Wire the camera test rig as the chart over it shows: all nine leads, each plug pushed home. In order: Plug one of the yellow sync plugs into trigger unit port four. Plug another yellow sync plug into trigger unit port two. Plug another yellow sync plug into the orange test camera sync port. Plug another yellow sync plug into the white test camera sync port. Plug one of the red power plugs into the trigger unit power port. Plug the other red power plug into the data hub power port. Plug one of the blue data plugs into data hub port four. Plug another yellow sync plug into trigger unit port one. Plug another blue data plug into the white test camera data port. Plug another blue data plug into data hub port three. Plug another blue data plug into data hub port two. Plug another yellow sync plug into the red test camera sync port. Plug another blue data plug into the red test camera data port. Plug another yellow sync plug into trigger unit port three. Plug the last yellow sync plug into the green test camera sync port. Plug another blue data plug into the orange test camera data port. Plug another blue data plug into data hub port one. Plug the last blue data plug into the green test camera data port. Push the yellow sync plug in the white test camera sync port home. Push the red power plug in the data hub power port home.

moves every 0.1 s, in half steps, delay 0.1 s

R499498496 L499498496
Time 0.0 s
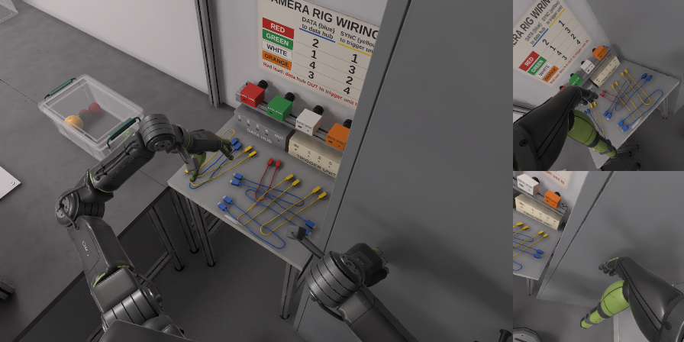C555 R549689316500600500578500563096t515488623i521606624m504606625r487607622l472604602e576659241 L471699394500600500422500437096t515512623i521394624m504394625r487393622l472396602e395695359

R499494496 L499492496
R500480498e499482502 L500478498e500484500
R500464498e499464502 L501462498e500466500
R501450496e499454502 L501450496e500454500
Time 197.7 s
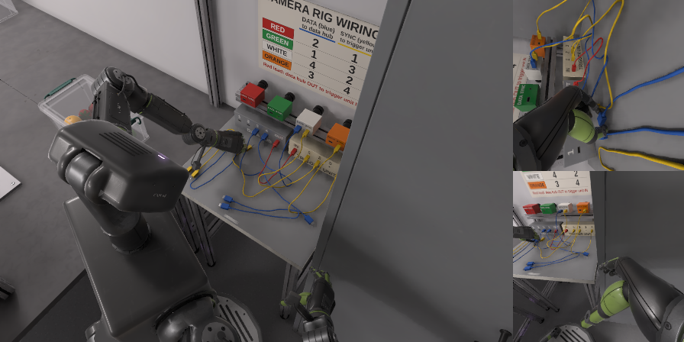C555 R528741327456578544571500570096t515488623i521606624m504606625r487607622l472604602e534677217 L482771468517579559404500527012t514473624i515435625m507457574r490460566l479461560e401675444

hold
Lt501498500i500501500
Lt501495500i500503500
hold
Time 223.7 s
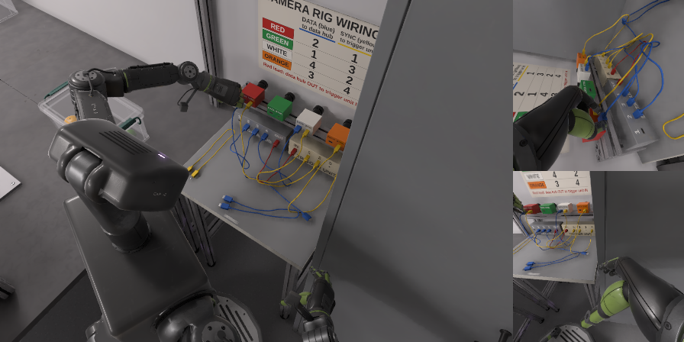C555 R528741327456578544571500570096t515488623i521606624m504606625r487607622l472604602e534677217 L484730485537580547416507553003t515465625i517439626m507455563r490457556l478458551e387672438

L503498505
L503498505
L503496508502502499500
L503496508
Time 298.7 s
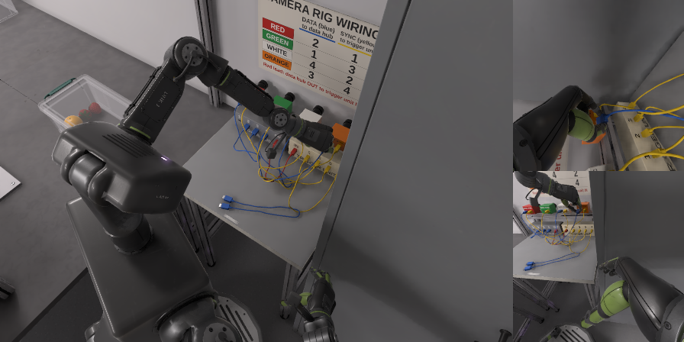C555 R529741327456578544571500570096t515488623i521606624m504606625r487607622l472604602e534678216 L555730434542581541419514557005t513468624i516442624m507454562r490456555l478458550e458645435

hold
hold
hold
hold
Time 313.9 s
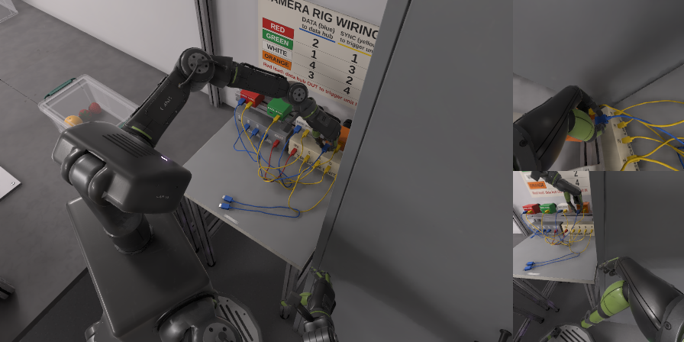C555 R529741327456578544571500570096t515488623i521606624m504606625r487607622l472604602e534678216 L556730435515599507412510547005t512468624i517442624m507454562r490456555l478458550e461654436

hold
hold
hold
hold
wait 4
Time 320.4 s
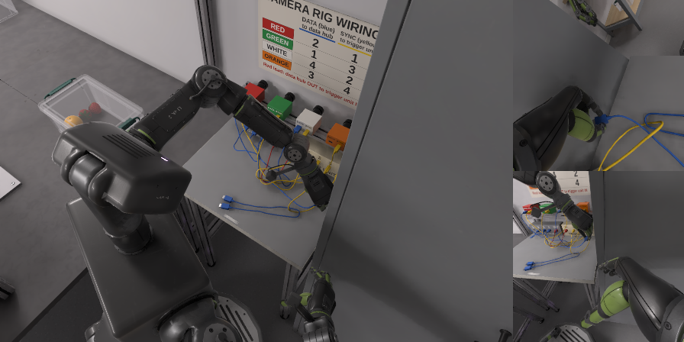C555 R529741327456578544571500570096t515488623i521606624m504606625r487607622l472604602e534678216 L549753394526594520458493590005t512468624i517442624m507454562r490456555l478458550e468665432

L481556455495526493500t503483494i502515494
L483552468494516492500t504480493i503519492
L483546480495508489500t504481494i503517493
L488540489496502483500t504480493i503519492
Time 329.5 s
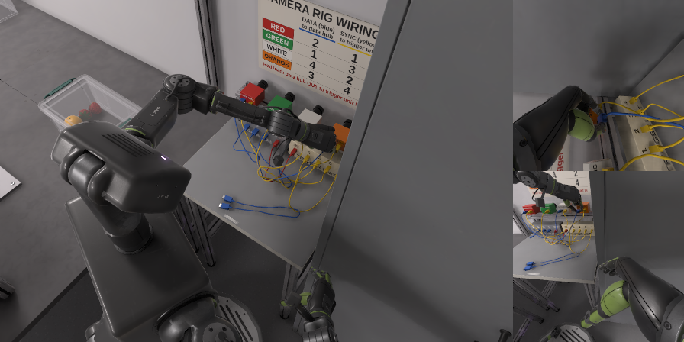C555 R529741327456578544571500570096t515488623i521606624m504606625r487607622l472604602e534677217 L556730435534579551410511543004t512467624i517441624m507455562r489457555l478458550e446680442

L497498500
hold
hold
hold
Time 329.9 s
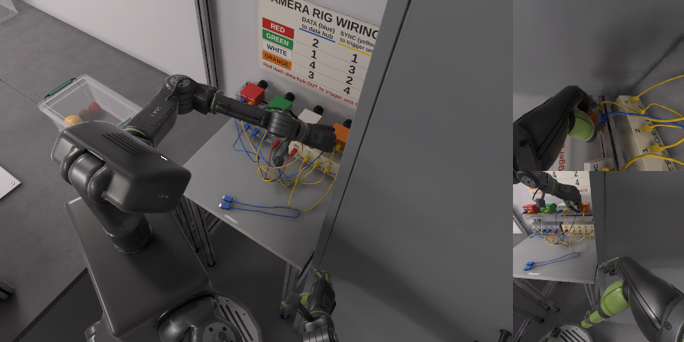C555 R529741327456578544571500570096t515488623i521606624m504606625r487607622l472604602e534677217 L556730435534579551410511543004t513467623i517441624m507455562r489457555l478458550e446681442

hold
hold
hold
hold
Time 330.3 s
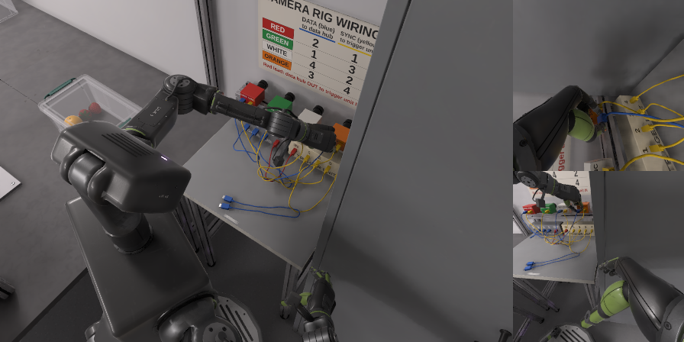C555 R529741327456578544571500570096t515488623i521606624m504606625r487607622l472604602e534677217 L556730435534579551410511543004t513467623i517441624m507455562r489457555l478458550e446681442

hold
hold
hold
Lt504486496
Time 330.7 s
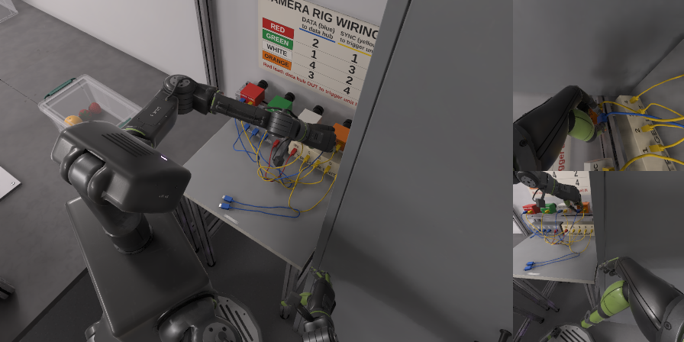C555 R529741327456578544571500570096t515488623i521606624m504606625r487607622l472604602e534677217 L556730435534579551410511543004t513467623i517441624m507455562r489457555l478458550e446681442

L500500500498500501500
L502502503496502501500
L503502505494502499500
L503498508497502500500
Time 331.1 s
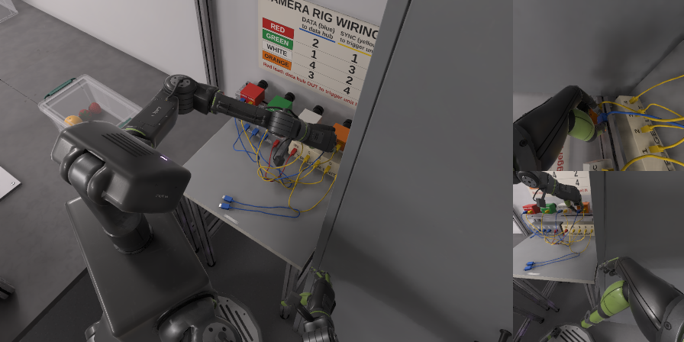C555 R529741327456578544571500570096t515488623i521606624m504606625r487607622l472604602e534677217 L556730435534579551410511543005t514467624i517441624m507455562r489457555l478458550e447680442

L503498508
L506496508
L504498509t502484495i501513495l501500501
L503498508t502480493i502517493
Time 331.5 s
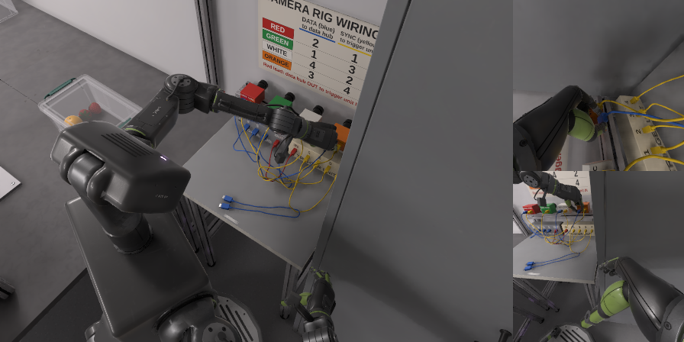C555 R528741327456578544571500570096t515488623i521606624m504606625r487607622l472604602e534677217 L558730437534580549411512544005t515468624i517441624m507455562r489457555l478458550e448680442

Lt501476491i503520491
Lt501472489i504523490
Lt502469486i505526487
L499498506500502500500t502466484i505528485
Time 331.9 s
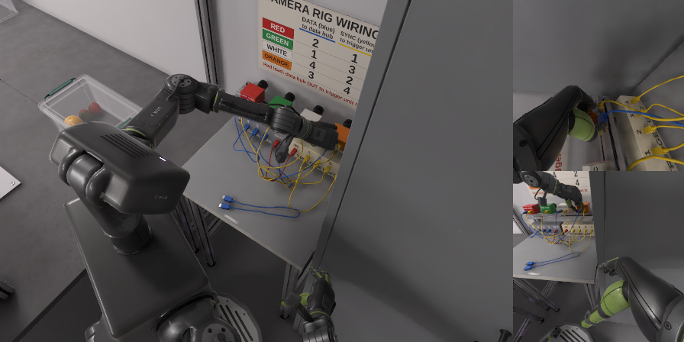C555 R528741327456578544571500570096t515488623i521606624m504606625r487607622l472604602e534678217 L558730437534581548411512544004t515468624i516442624m507455562r489457556l478458551e448680442

L494502502500508500500
L493502500500510500500
L493500500
L496500501
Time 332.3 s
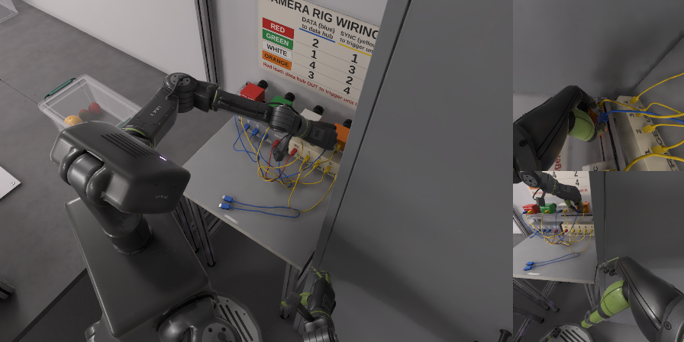C555 R529741327456578544571500570096t515488623i521606624m504606625r487607622l472604602e534678217 L557731437536581547413512548003t513467623i517442624m507455562r489457556l478458551e447679443

L500500500500502500500
L502500503
L503500505
L505498507e504494499
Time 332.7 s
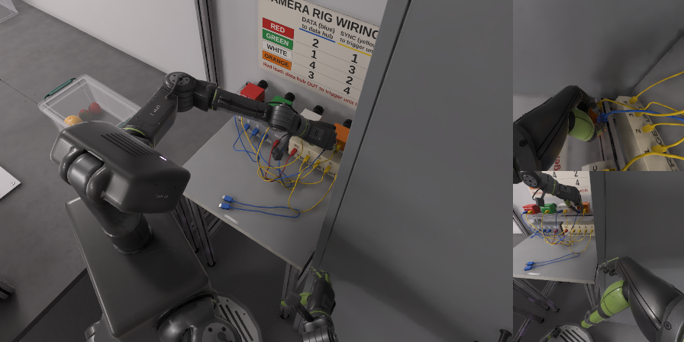C555 R528741327456578544571500570096t515488623i521606624m504606625r487607622l472604602e534677217 L557731437537581546413511549003t512467623i517442624m507455562r489457556l478458551e447678443

Le504494499
hold
hold
hold
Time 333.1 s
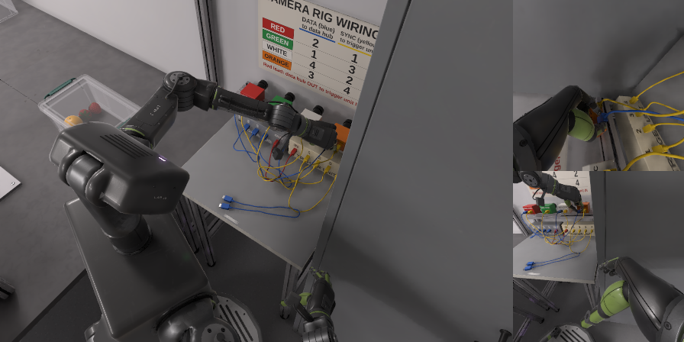C555 R528741327456578544571500570096t515488623i521606624m504606625r487607622l472604602e534678217 L557731438537581546414511549004t513467624i517442624m507455562r489457556l478458551e447678443

L502496506
L500492507498502501500t506467485
L499494513498506501500
L501498519500508500500
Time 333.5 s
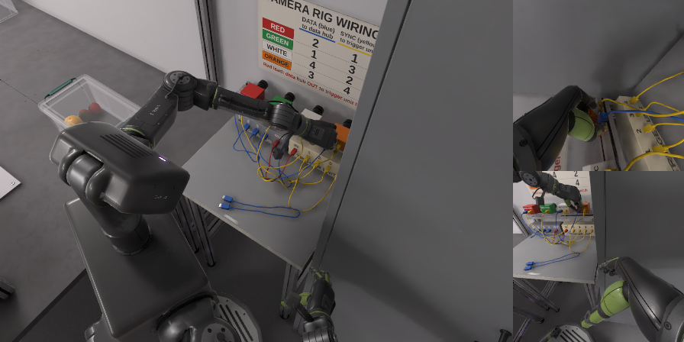C555 R528741327456578544571500570096t515488623i521606624m504606625r487607622l472604602e534678217 L557730438537581545414511549004t513467624i517442624m507455562r489457556l478458551e447677443

L500500522502508499500
L501502526502506499500
L505502531502504499500
L506502533502504499500e504488499
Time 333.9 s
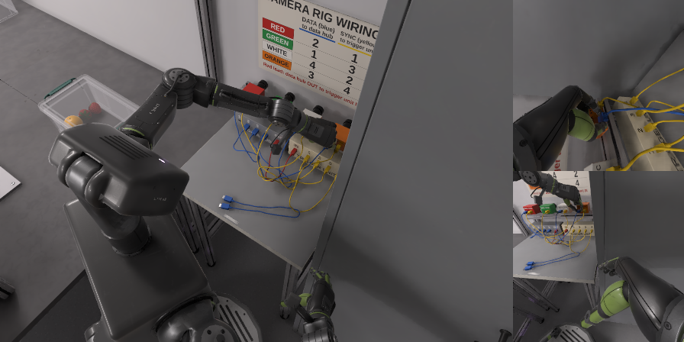C555 R528741326456578545571500570096t515488623i521606624m504606625r487607622l472604602e534678217 L558730439540581543417512555003t515467624i517441624m507455562r489457556l478458551e447675443

hold
L502502528
hold
L503504525502496499500
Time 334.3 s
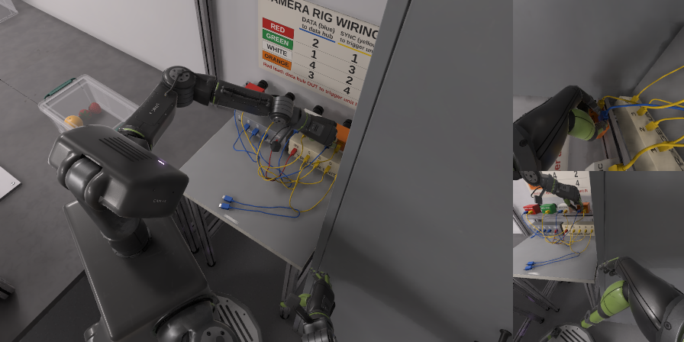C555 R528741326456578545571500570096t515488623i521606624m504606625r487607622l472604602e534678217 L558730440541581541419512557003t518465623i517440624m507455562r489457556l478458551e448673443

L501502512500488500500
L502502499500482500500
L502500499500486500500
hold
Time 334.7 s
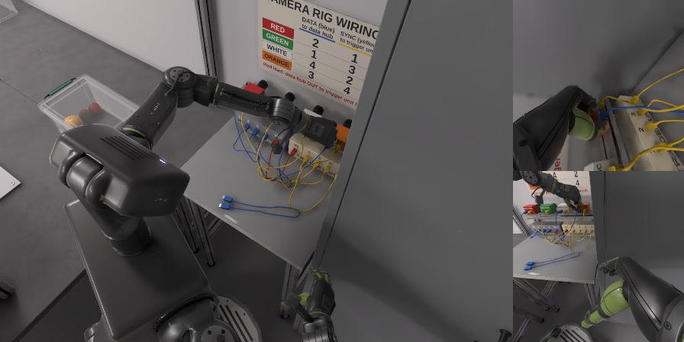C555 R528741327456578544571500570096t515488623i521606624m504606625r487607622l472604602e534678217 L558730439539582543416512553003t516465623i517440624m507455562r489457556l478458551e448674443

hold
Lt505468485
Lt503476490i503523490
Lt501491497i501508497
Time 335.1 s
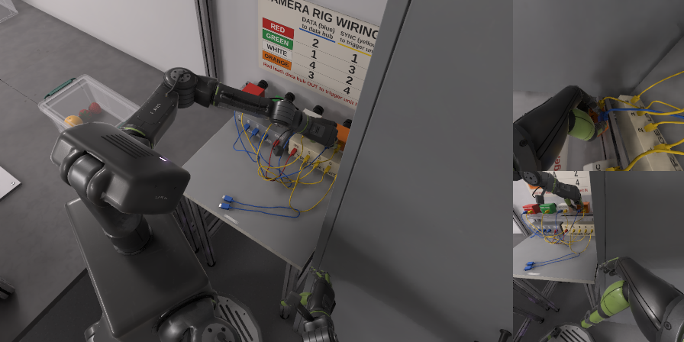C555 R528741327456578544571500570096t515488623i521606624m504606625r487607622l472604602e534678217 L558730439537582544414512550003t515465623i517440624m507455562r489457556l478458551e448675443

Lt500501500i500499500
Lt500503500i500497500
Lt500503500i500496500
hold
L496498498
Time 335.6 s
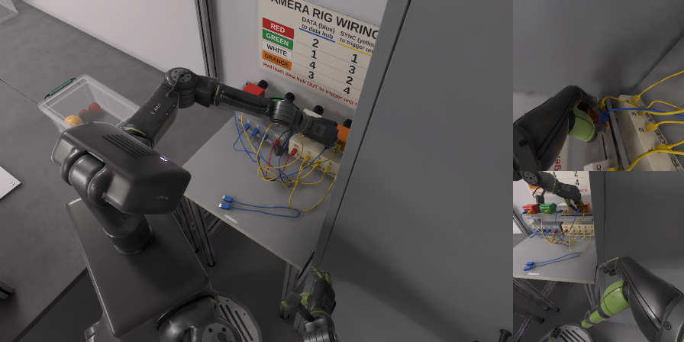C555 R529741327456578544571500570096t515488623i521606624m504606625r487607622l472604602e534678217 L559730440537582545414512550008t515469624i517437624m507455562r489457556l478458551e448675443

L491492491
L485486481
L472474466500494500500t500502500i499500501m500501502r500501502l500501501
L455464453501488502500i499499501m500502507r500502504l501502503
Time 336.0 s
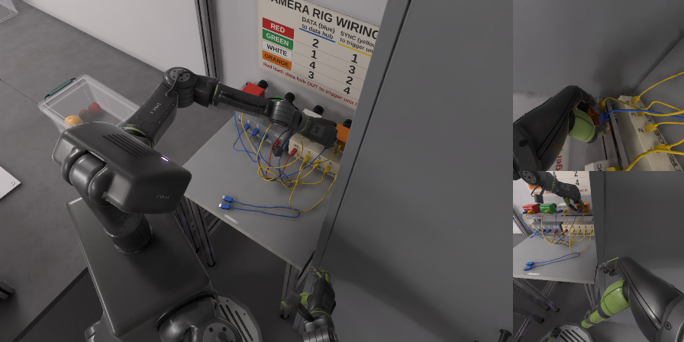C555 R529741327456578544571500570096t515488623i521606624m504606625r487607622l472604602e534678216 L558729439537582545414512550010t515470624i517436624m507455562r489457556l478458551e447675443

L439456445501478502500t500502501i499499501m499502507r501503505l501502506e476490507
L430454439501470502500i499499500m499501507r500501506l500500504
L428458438501466502500i499499500m499500505l500500502
L427470444502462503500m500499503r500500504l500500502
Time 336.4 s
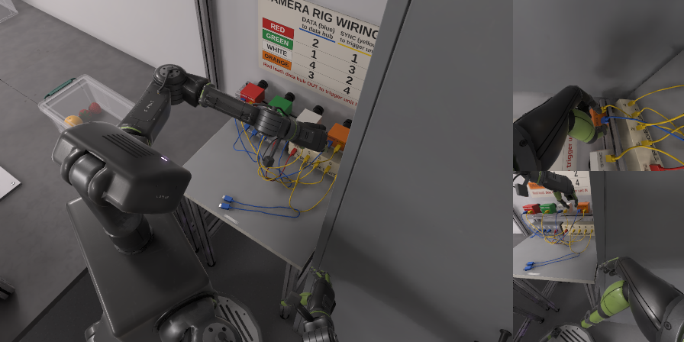C555 R528741327456578544571500570096t515488623i521606624m504606625r487607622l472604602e534678216 L545720426529581550407511536011t515472624i516435625m506457570r490460561l478460556e441674445

L427496458502454503500m500500502r500500502
L428520470502444503500m500500502r500500502
L428534477502440506500l500500502e552526481
L429542482502438506500r500500501e556528478
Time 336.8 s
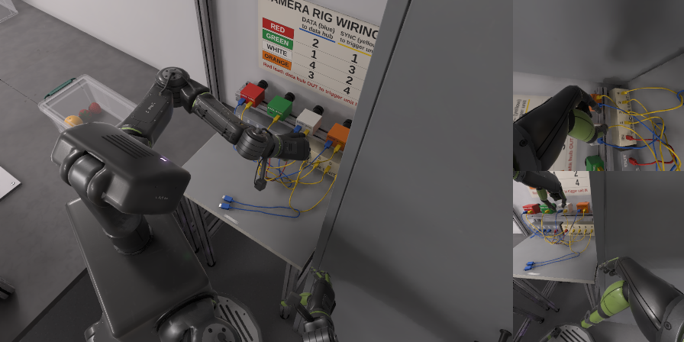C555 R528741327456578544571500570096t515488623i521606624m504606625r487607622l472604602e534678217 L529719417510581558401510503012t515472625i515434625m506457573r490460565l478460558e445676444

L428548484502436506500l501500501e557536473
L427550483500436507500e552534473
L431544482500442507500e564474473
L436540486500446507500l500501500e571422472
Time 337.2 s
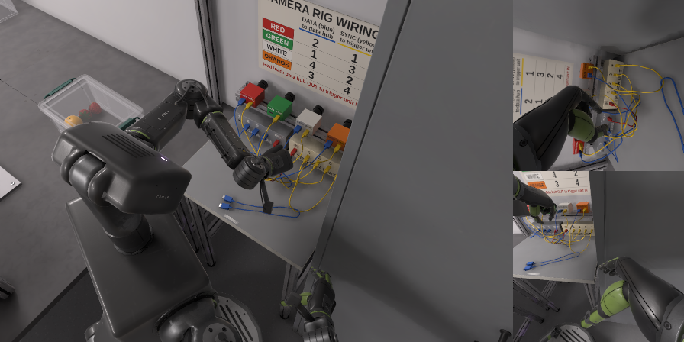C555 R529741327455578544571501570096t515488623i521606624m504606625r487607622l472604602e534678217 L512729413480581555410507458012t515472625i515434625m506457574r490460566l479460559e455683439

L437536490500442507500e567418470
L432538489499438506500e554450469
L429542489499438506500e537482476
L427546490497438507500e525498483
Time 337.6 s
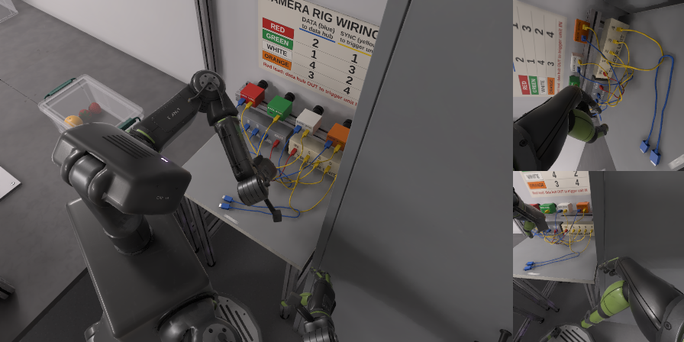C555 R529741327455578544571500570096t515488623i521606624m504606625r487607622l472604602e534678217 L498738410457580541435504424012t515472625i515434625m506457574r490460566l478461559e468669433

L433554491496448505500e516504489
L444558493498460504500e519508485
L455564492498472504500e515522487
L463566492498480501500e505538494
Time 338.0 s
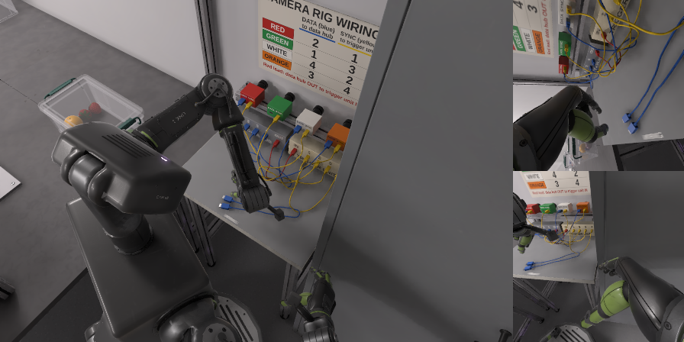C555 R529741327456578544571500570096t515488623i521606624m504606625r487607622l472604602e534678217 L483749407443579521468501405012t515472625i515434625m506457574r490460566l478461559e472670430

L467558494498486501500
L473540497500492500500
L483522497500496500500
hold
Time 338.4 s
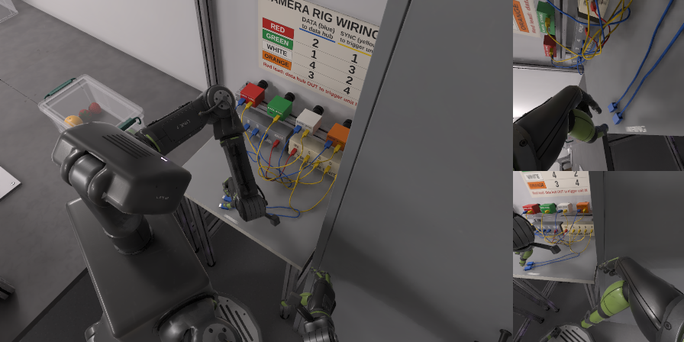C555 R529741327456578544571500570096t515488623i521606624m504606625r487607622l472604602e534678217 L476761405440579514479500402012t515472625i515434625m506457574r490460566l478461559e473678429

L497500500
hold
hold
L498502501
L496508501499498498500
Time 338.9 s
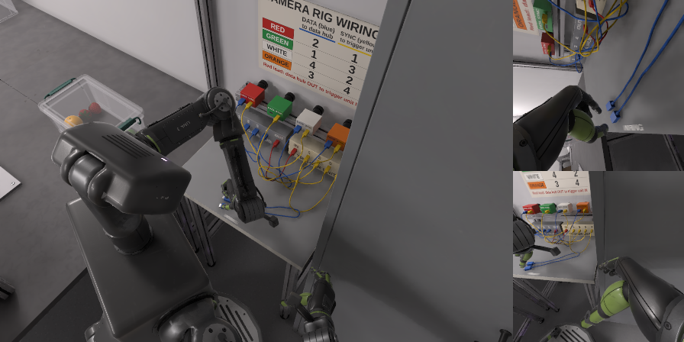C555 R529741327455578544571500570096t515488623i521606624m504606625r487607622l472604602e534678217 L476763405440579513479500402012t515472625i515434625m506457574r490460566l478461559e473679428

L494518499
L496526498
L496528498
L497526500
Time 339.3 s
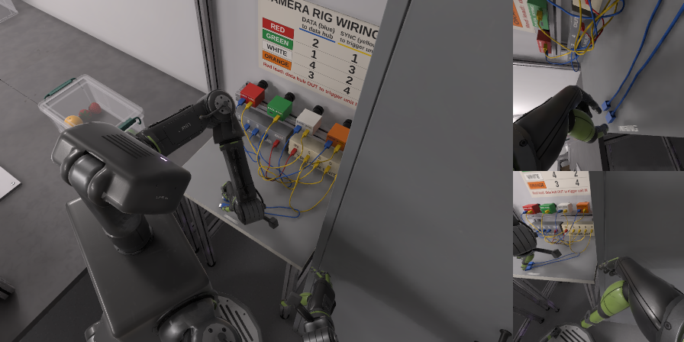C555 R529741327456578544571500570096t515488623i521606624m504606625r487607622l472604602e534678217 L476766405440579512480500402012t515472625i515434625m506457574r490460566l478461559e473682428

L497520500
L497514500
L498508501
hold
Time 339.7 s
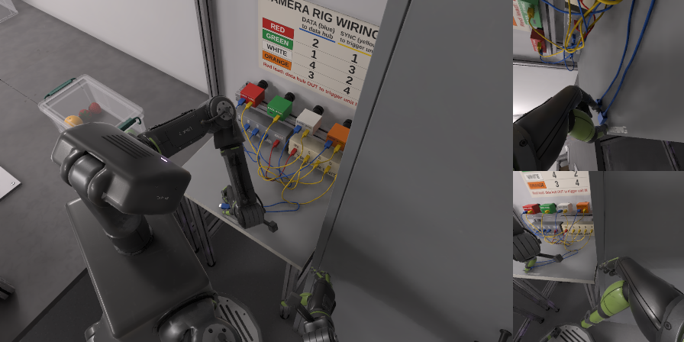C555 R529741327456578544571500570096t515488623i521606624m504606625r487607622l472604602e534678217 L475771405440579512480500402012t515472625i515434625m506457574r490460566l478461559e473685427

L497502502t501500500i500499500
Lt501494500i500504500
hold
L497500502
L494496502t501494500i501505500
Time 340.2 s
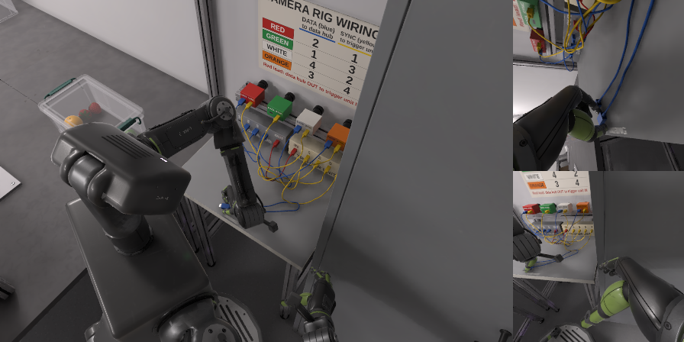C555 R529741327456578544571500570096t515488623i521606624m504606625r487607622l472604602e534678217 L476771405440579512480500402008t514469625i515436625m506457574r490460566l478461559e473685427

L492490503t501494500i501506500
L494490502t501495498i501505498
L497494500500498500500t501486495i502514495m500500498r500500498l501499498
Lt503477490i504523490m500500497r500500497
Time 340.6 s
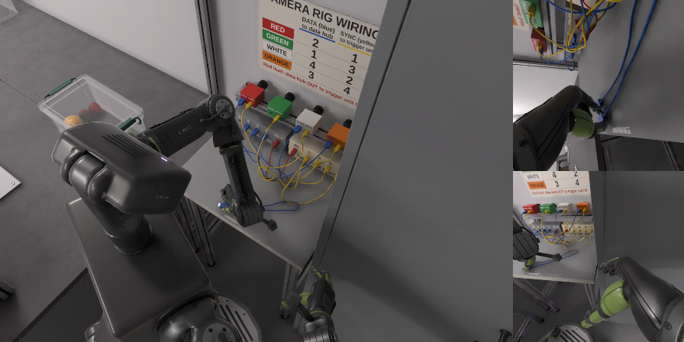C555 R529741327456578544571500570096t515488623i521606624m504606625r487607622l472604602e534678217 L475770405440579512480500402004t515466625i516438626m506457574r490460566l478461559e472684428

Lt503473488i504525489l501500497
L494496502t503473488i504526488m500500497r500500497l500500498
L480482509i503528488m500500497r500500497l500500498
L465470520t505474489i501529487m500500497l501500498e479472522
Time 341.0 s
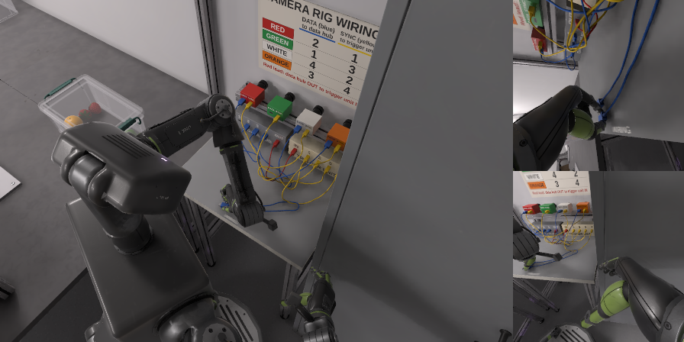C555 R529741327455578544571500570096t515488623i521606624m504606625r487607622l472604602e534678217 L475770405440579512481500402001t513463623i520439626m506457571r490460563l479461556e472684428

L444468532t508474488i503529486m500500497r500500497l501499498e462466534
L431472544m500500497l500499498e445470541
L424478546500502500500t508473488m500500497r500499497l500500498e435474543
L423482547500504500500i505528487m500500497l500500498e430476539
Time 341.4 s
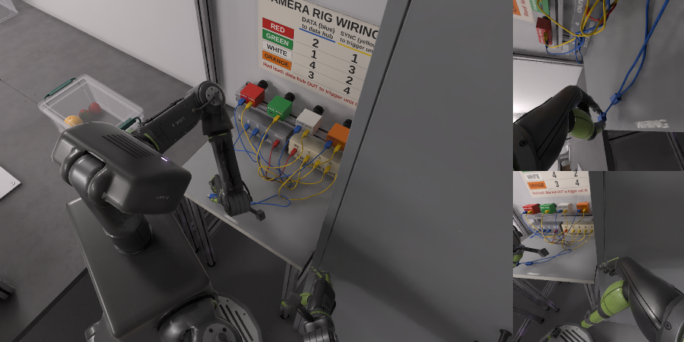C555 R529741327456578544571500570096t515488623i521606624m504606625r487607622l472604602e534678217 L466764410440579512481500402001t513464624i516439625m506457568r490460560l479460554e464678435

L421484548500508500500e431470534
L420488549501510502500m500499498r500499498l500499499e418480533
L418492547501514502500e379502536
L419496545500518500500e343522527
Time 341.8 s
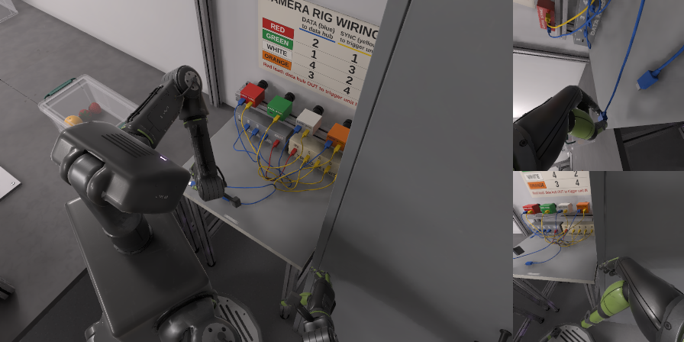C555 R529741327456578544571500570096t515488623i521606624m504606625r487607622l472604602e534678217 L449761421441579514476500403002t516465624i516439625m506457564r490459557l479460552e447672443

L419496542500524500500t502472487m500499499r499498499l500499499e320520511
L420496539500528500500e313512487
L424496534502528499500e313498467
L430496529502528499500
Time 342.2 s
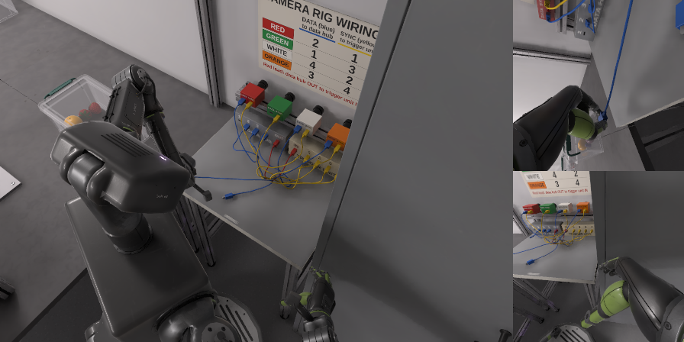C555 R528741327456578544571500570096t515488623i521606624m504606625r487607622l472604602e534678217 L430760432444579524460499409003t517465624i516439625m506455563r490457556l478458551e409675446

L438496526502528499500
L444498525502528499500e365472421
L446498523502526499500e396462424
L444496525503526500500e421448429
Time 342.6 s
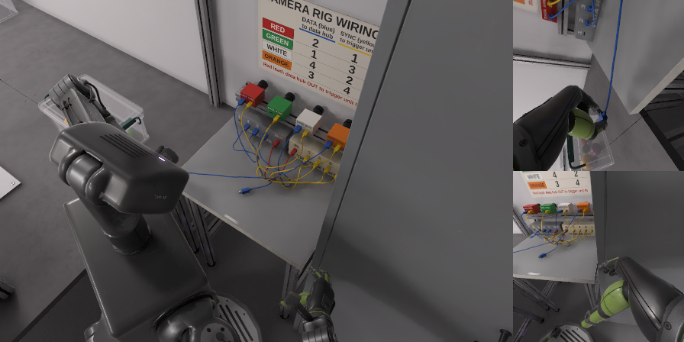C555 R528741327456578544571500570096t515488623i521606624m504606625r487607622l472604602e534678217 L417759438451580535442500418003t516465624i516439625m506455563r490457556l478458551e375672431

L448496524500526500500e445444439
L453498523500524500500e466446455
L463496516500518500500e482456471
L475496510500512500500t501473488e490470482
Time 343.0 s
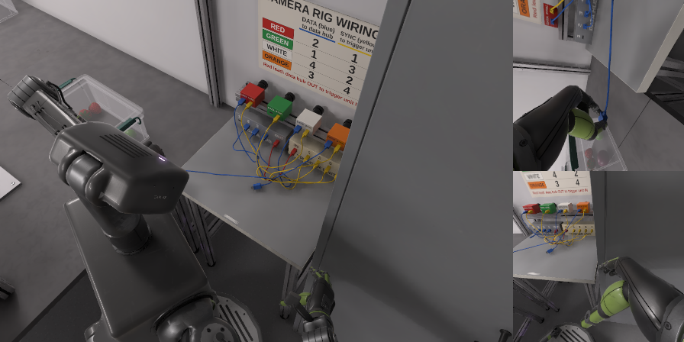C555 R528741327456578544571500570096t515488623i521606624m504606625r487607622l472604602e534678217 L406759443458579544428500431003t517465624i516439625m506455563r490457556l478458551e362660418

L489498505e497488492
hold
hold
hold
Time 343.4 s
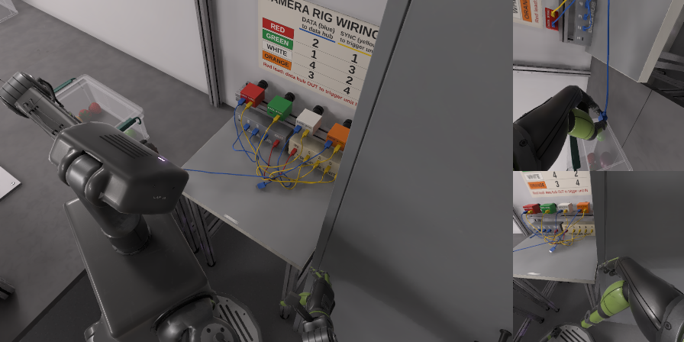C555 R528741327456578544571500570096t515488623i521606624m504606625r487607622l472604602e534678217 L403758445460579546424500435003t516465624i516439625m506455563r490457556l478458551e361656416

hold
hold
L503500500
hold
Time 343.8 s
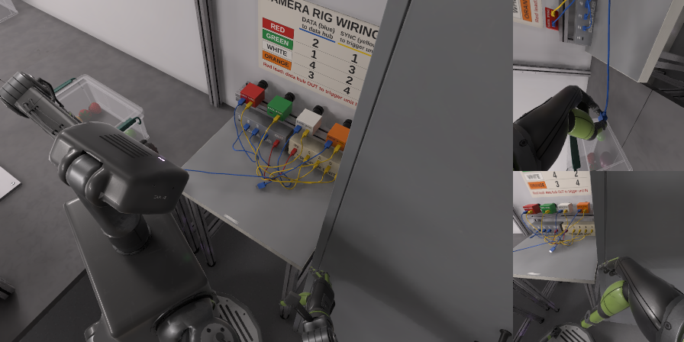C555 R528741327456578544571500570096t515488623i521606624m504606625r487607622l472604602e534678217 L402758445460579546424500435003t516465624i516439625m506455563r490457556l478458551e361656416

hold
L500496500
L501486504501498502500e503490500
L498474511504496502500e503476500
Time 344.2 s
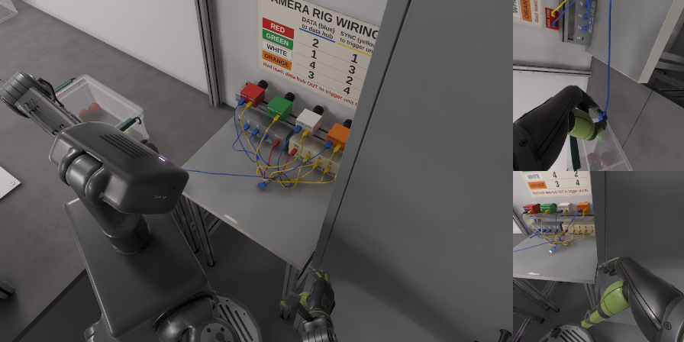C555 R528741327456578544571500570096t515488623i521606624m504606625r487607622l472604602e534678217 L403758445460579546425500434003t516465624i516439625m506455563r490457556l478458551e361656416

L494456523506494505500
L491440533507492507500
L490436534507492507500
L487438534507492507500
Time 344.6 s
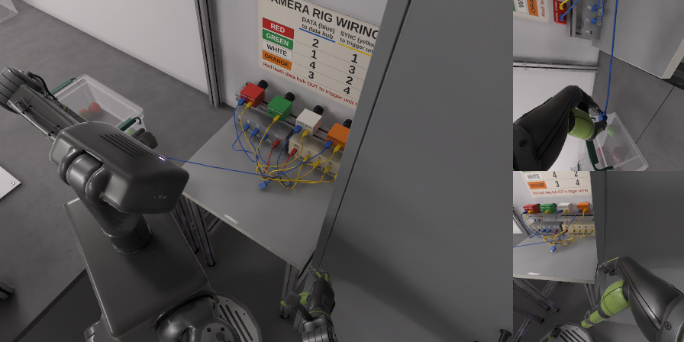C555 R528741327456578544571500570096t515488623i521606624m504606625r487607622l472604602e534678217 L401748451455575547428500431002t516464624i516439625m506455563r490457556l478458551e360650413

L484450536506492505500
L483462539505494504500
L482470537502496503500
L481474535502498503500t500473488i505529486
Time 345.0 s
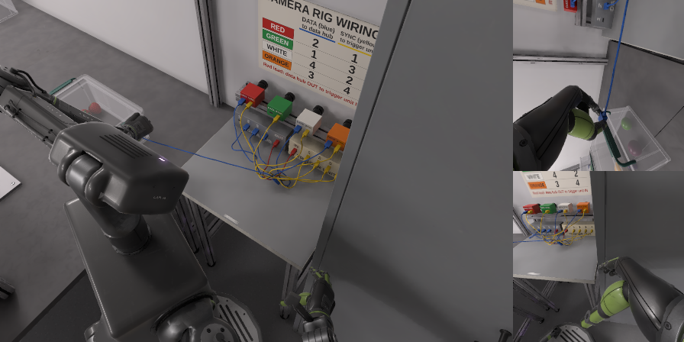C555 R528741327456578544571500570096t515488623i521606624m504606625r487607622l472604602e534678217 L398738459449572548432500427002t516464624i516439625m506455563r490457556l478458551e358643407

L480474534502498503500
L479474532504496502500
L484480526
L487488519
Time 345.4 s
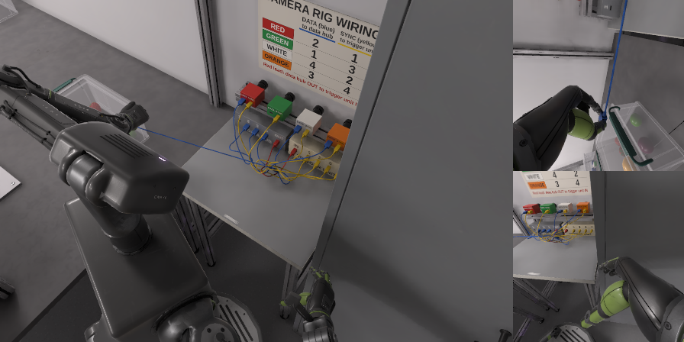C555 R528741327456578544571500570096t515488623i521606624m504606625r487607622l472604602e534678217 L394732465447570548433501426002t515464624i518439625m506455563r490457556l478458551e358639404

L490494510
hold
Lt502474489
hold
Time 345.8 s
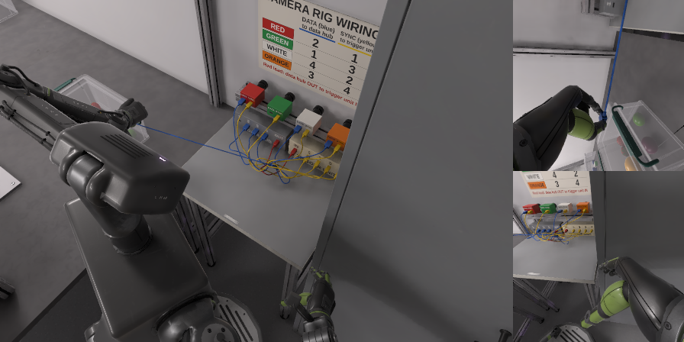C555 R528741327456578544571500570096t515488623i521606624m504606625r487607622l472604602e534678217 L393731467447570548433501426002t515464624i518439625m506455563r490457556l478458551e358638403

L495500503
hold
hold
hold
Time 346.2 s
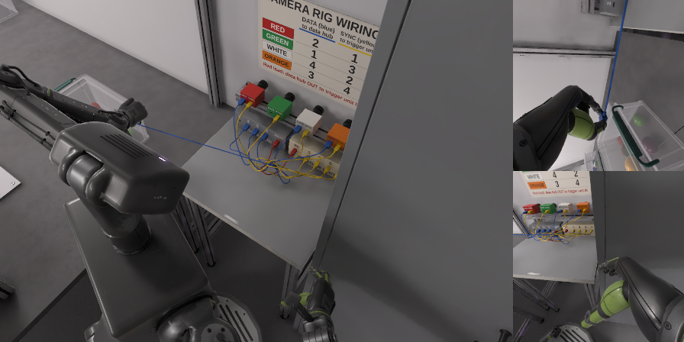C555 R528741327456578544571500570096t515488623i521606624m504606625r487607622l472604602e534678217 L393731467447570548433501426002t515464624i518439625m506455563r490457556l478458551e358638403

hold
hold
hold
hold
